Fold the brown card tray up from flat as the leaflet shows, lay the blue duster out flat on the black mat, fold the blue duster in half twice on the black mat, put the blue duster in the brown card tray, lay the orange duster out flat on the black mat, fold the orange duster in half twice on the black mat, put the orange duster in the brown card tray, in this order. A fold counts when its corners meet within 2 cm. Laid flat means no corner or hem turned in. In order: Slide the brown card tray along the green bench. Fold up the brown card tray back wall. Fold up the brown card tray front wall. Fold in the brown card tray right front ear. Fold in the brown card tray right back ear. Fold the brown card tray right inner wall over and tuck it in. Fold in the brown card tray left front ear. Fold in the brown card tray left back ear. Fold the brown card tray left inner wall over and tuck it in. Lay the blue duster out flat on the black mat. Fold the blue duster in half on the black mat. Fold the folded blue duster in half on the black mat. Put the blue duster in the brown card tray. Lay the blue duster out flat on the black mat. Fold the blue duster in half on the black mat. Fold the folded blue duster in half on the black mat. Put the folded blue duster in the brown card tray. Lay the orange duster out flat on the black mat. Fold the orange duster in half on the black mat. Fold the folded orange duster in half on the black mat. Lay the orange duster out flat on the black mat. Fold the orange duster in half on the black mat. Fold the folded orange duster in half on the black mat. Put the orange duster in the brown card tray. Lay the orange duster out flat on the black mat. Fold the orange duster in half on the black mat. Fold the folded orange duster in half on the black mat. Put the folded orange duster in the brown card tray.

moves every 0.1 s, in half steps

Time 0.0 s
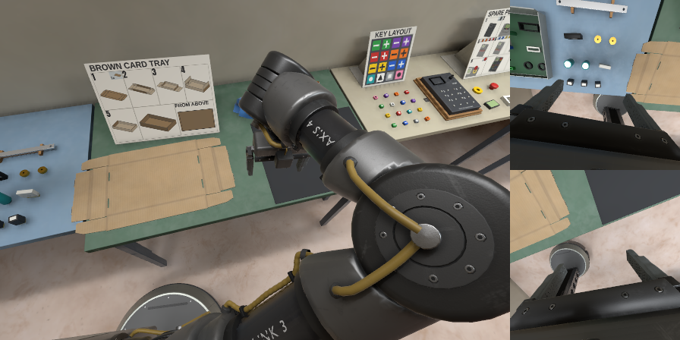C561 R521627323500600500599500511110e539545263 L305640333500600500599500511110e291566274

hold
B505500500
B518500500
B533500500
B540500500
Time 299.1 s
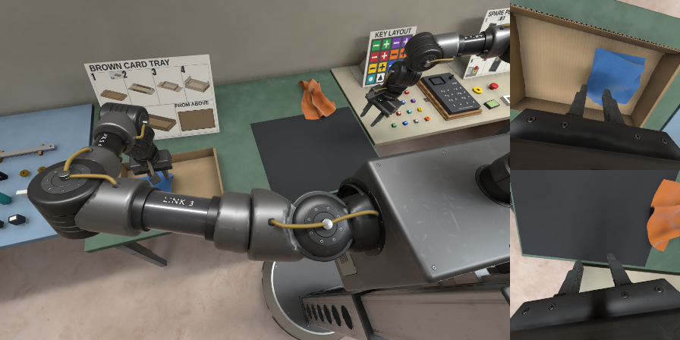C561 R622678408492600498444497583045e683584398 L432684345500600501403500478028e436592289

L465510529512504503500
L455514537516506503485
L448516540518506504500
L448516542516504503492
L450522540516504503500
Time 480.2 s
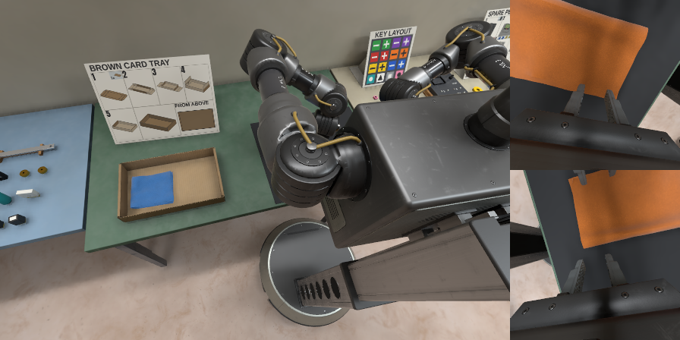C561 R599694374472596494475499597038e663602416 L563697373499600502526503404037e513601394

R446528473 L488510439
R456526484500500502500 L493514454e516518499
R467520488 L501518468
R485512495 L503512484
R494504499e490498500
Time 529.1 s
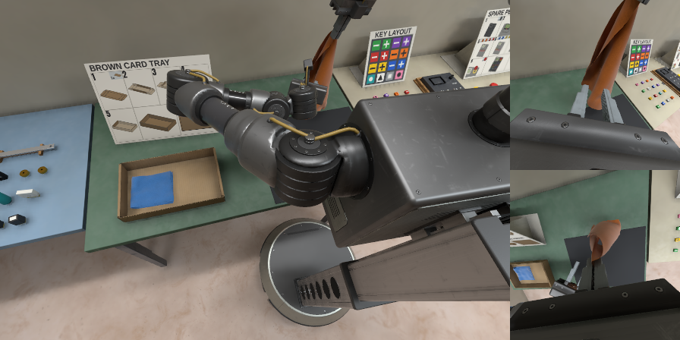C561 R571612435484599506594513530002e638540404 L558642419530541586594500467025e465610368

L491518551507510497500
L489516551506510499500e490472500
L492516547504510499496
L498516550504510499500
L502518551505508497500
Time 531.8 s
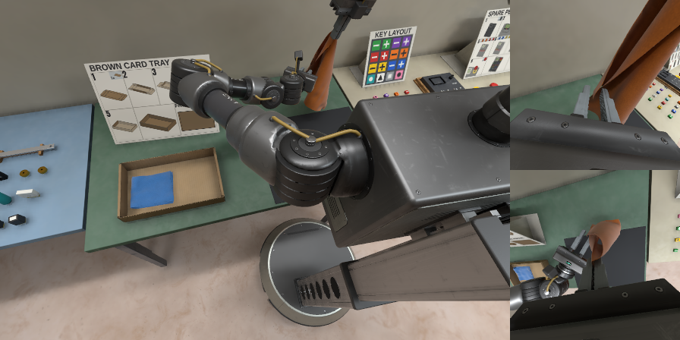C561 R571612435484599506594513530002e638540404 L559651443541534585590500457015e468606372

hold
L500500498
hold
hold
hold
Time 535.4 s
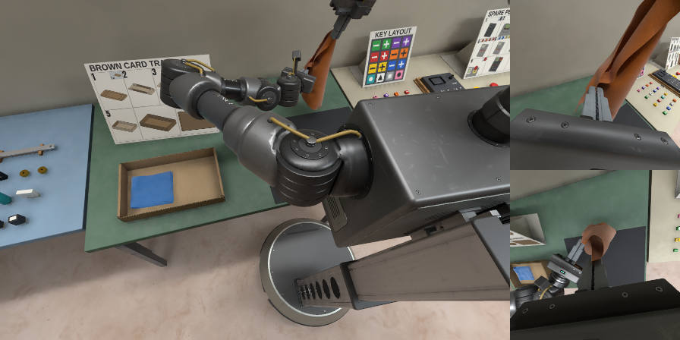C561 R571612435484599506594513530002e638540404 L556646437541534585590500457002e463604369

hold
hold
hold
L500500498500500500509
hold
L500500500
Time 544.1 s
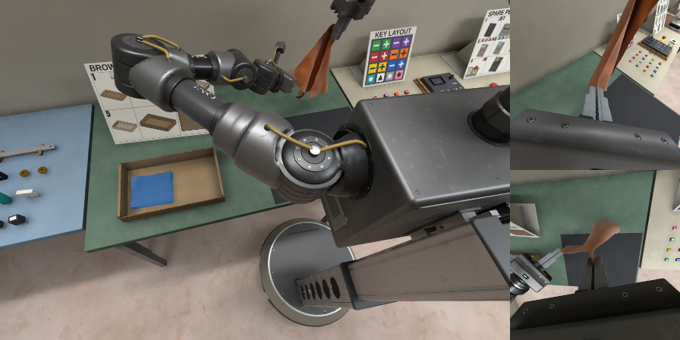C561 R572613436486599506590510543002e638539404 L542643424553554565576503435002e450580356

R510510500505462495500 L488478498485514528500
R510510500505460495500 L488478498485514528500
R510508500505460493500 L490478498487514526500
R510510500505460493500 L490480498487514526500
R510512500505460493500 L490480498487514526500
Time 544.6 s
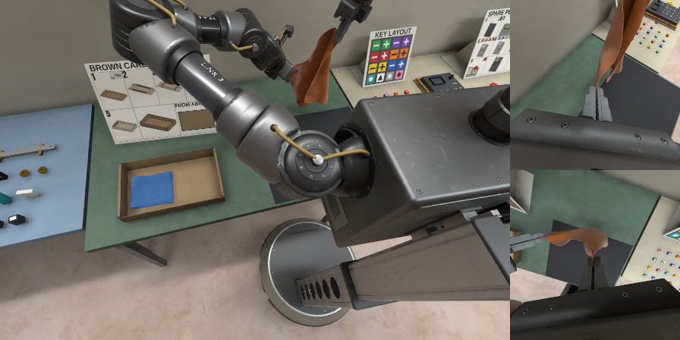C561 R575616436489599506568503573002e638538403 L539637424545573551565512425002e457563360

R510514502505460493500e499492494 L490480498487514528500
R514516502505460493500 L490480498485512528500
R514516500505462495500 L490482496485512526500
R516518501505462495500 L490482496487514526500e548446516
R516520501507462495500 L490486498487514526500
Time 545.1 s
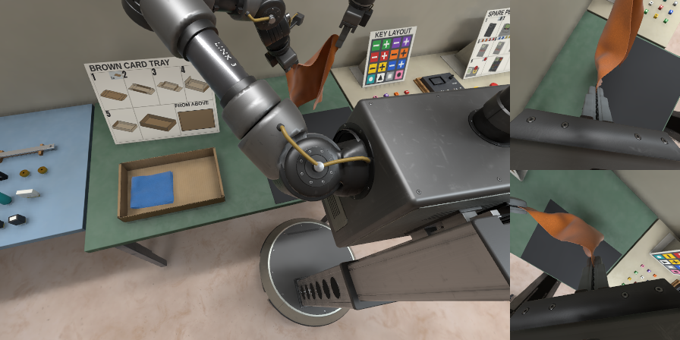C561 R577619436492599507543497590002e638537402 L536633423533586538554516417002e467549364

R516522501505460493500 L490488498487514526500
R516522501505460493500 L490490498487514526500
R516524501505460493500 L490490498487514526500
R516524501505460495500e506496499 L490490498485514526500
R518526499505460495500 L492490499485514528500
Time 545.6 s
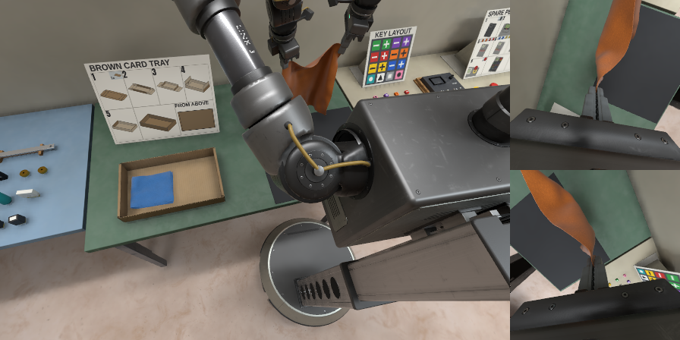C561 R582626436495599510507491599002e639537403 L533630423516596524538517409002e479540369

R518526501505462493500 L492490499487514528500
R518524501505462493500 L492492499487514526500
R514520500505468495500 L492492499490512521500
R510514500505476497500 L494494499493508515500
R504508499502488498500 L496496499496504510500
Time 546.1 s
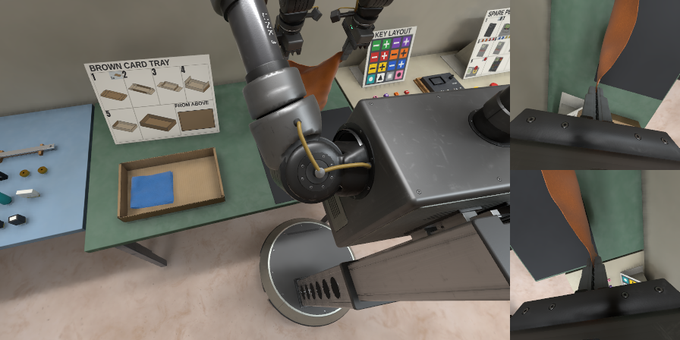C561 R586631436497599513478487597002e641537403 L532628423498599514525514404002e492534372

Le516492501
L500500500
hold
hold
hold
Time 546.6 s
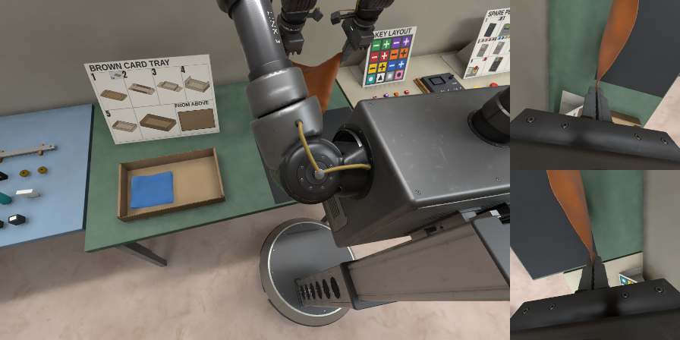C561 R586632436497599513476487596002e641538403 L531628423496599513524514404002e494533373

hold
hold
hold
hold
hold
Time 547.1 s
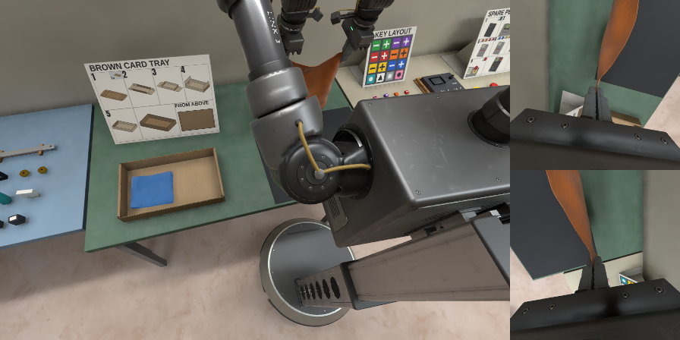C561 R586631436497599513476487596002e641538403 L531628423496599513525514404002e494533373

hold
hold
hold
hold
hold
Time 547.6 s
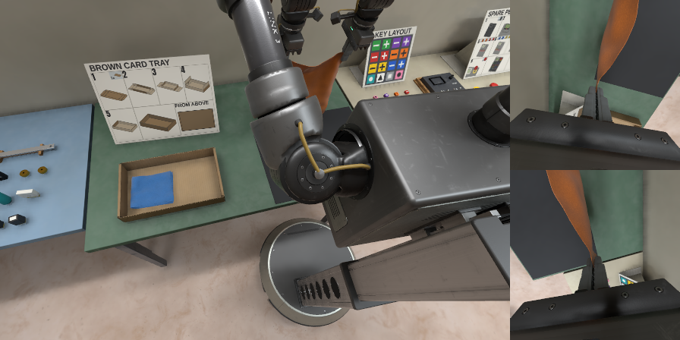C561 R586631436497599513476487596002e641538403 L531628423496599513525514404002e494533373

hold
hold
hold
hold
hold
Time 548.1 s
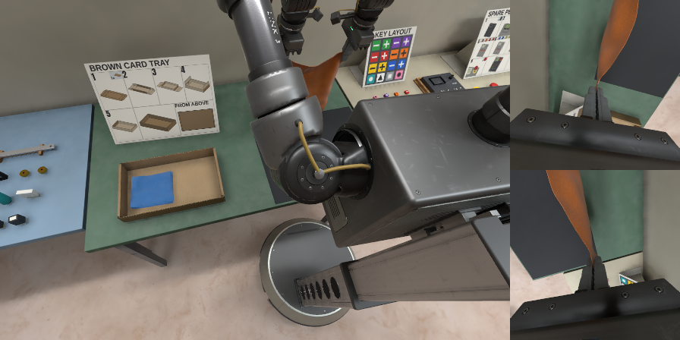C561 R586631436497599513476487596002e641538403 L531628423496599513525514404002e494533373

hold
hold
hold
hold
hold
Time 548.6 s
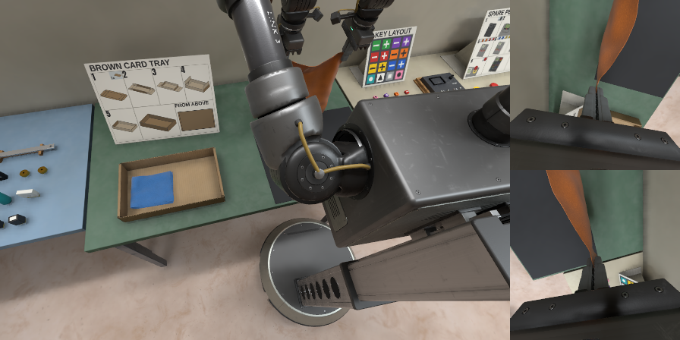C561 R586631436497599513476487596002e641538403 L531628423496599513525514404002e494533373

hold
hold
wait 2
R502506498 L498508498
R505516497 L499516496
R506528491 L500530490
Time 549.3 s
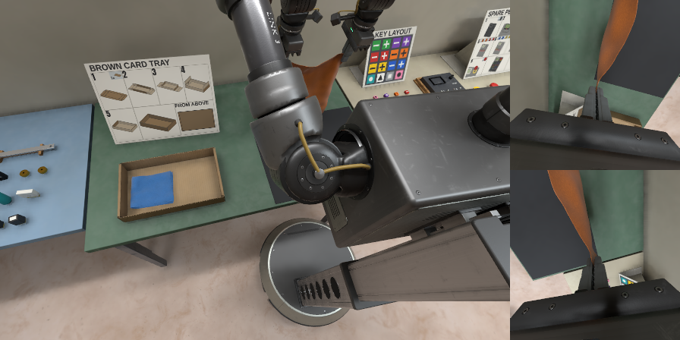C561 R586633436497599513476486596002e641538404 L531629422496599513525514404002e494534373

R507538483 L501538480498500500500
R511544471498498500500 L504548466
R515548460e509516510 L508550455
R519554448 L512556443
R520558441 L513560435e494524511
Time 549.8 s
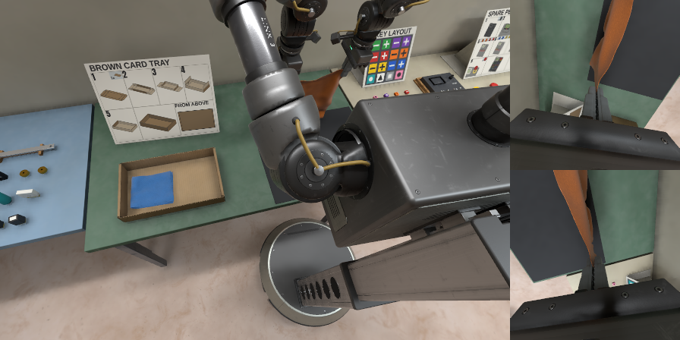C561 R589644428497599512475487596002e643543406 L533641414497599513525513404002e491540376

R519562434 L516566428498502500500
R520566432498500500500 L517568426
R518572428 L519572424e501554531
R519576426 L519576424e502570535
R517578424 L519580424
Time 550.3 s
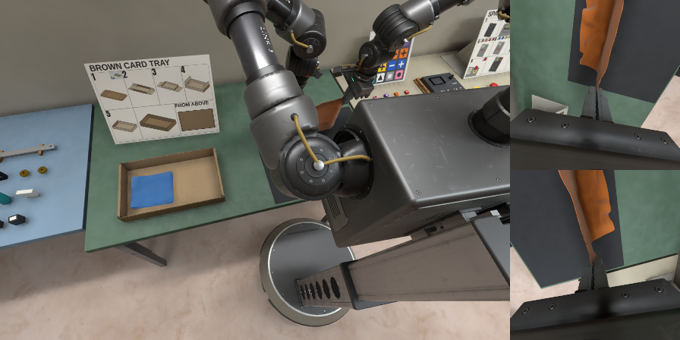C561 R594661411497599512476488596002e642552410 L537658396497599512524513404002e492551382

R519578424e469556513 L519582424498500500500
R519576426498500500500 L521582424
R518576428 L521584424
R518578428e472586511 L519582424e541602533
R520574430e478596510 L518578428e538612525
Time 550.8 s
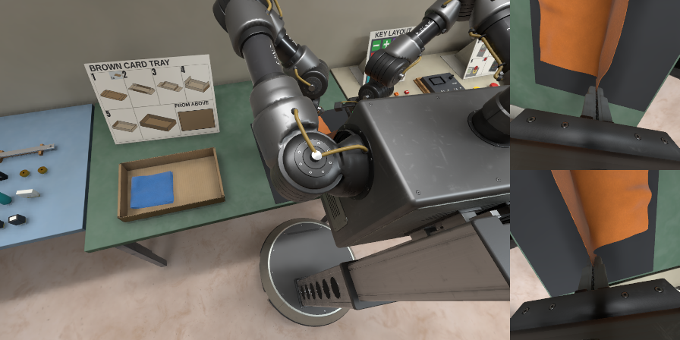C561 R597678395497599511476489596002e635569414 L541677379497599511524512404002e501572391

R520572430 L519574426498500500500
R517566434e476594500 L520568430
R515556436e480592497 L519558434
R514550440 L517552438
R513540445e482574489 L516542444
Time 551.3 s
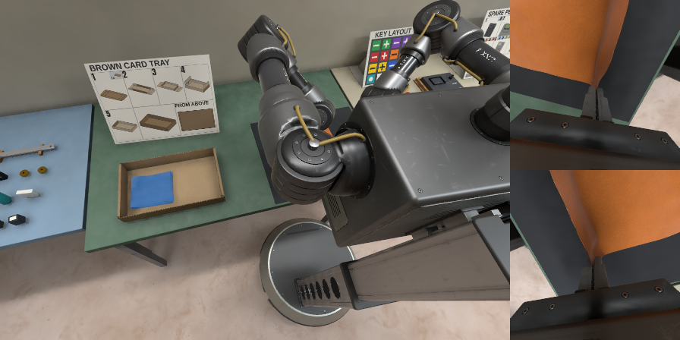C561 R602695379497599511476489596002e630592414 L546694362497599511524511404002e514595394

R512534451498500498500e488570490 L513536449
R509524459 L509526457
R508516467 L508518465498500500500
R506508477 L506510475
R505504483 L503506482
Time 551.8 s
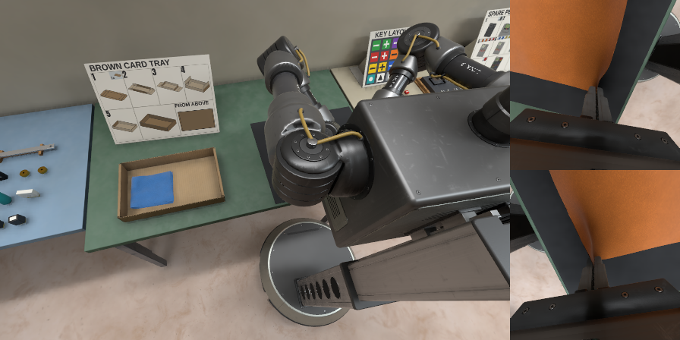C561 R604702368498599510476490596002e626603411 L548701350497599510525510404002e526606394

hold
R503502496 L500500498
hold
hold
hold
hold
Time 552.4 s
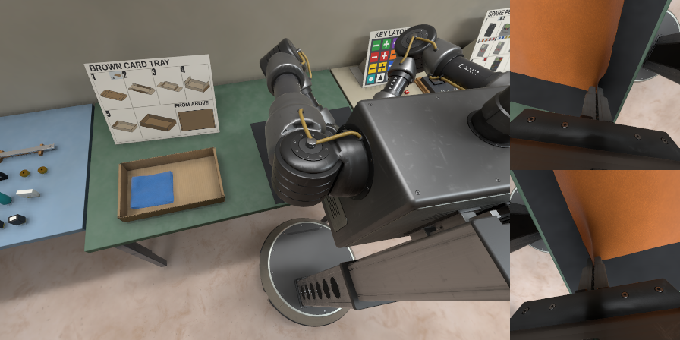C561 R605702366498599510476490596002e625604410 L549702349497599510524510404002e527607393

R499484504496500499500 L499482504496500499500
R497466508492500499500 L498464510492500497500
R495448515490500498500 L495444519490502496500
R494442525490500498500 L493434531490502496500
R489442541490500498500 L488434549490500498500
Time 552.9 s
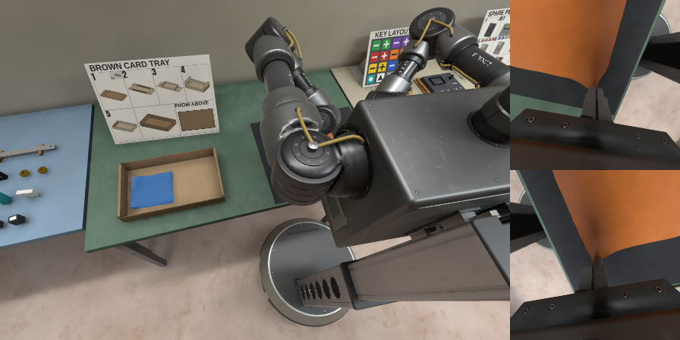C561 R604692370499600504476496597002e630594414 L547690354499600504524504403002e517595395

R485448554488500498500 L485440562490500498500
R482456568488500498500 L483446576490500498500
R481464574490500498500 L481456586490500496500e408430470
R481474578492500497500 L478468592490500496500
R480484580492502497500e526474502 L476480593490500496500
